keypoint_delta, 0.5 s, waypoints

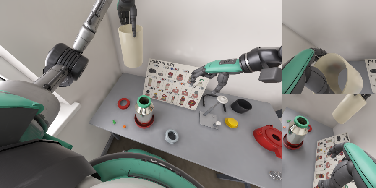R 255 299 269, 0 100 2, -73 -1 68, 70, tips 15 4 125, 23 90 126, 6 89 125, -10 40 66, -21 39 59. L -49 174 542, 1 100 0, 22 0 -98, 96, tips 15 20 119, 21 -111 121, 4 -112 123, -13 -108 121, -28 -105 102. Base. Head 19 48. Camera 1344, -2 79 61, 100 2 0

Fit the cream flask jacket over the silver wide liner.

R499500500497499503505500498t500500500i501500500m500500500r500500500l500500500 L530470381499499498501501498t497477505i499520505m500513502r502508502l500501501 B500500500
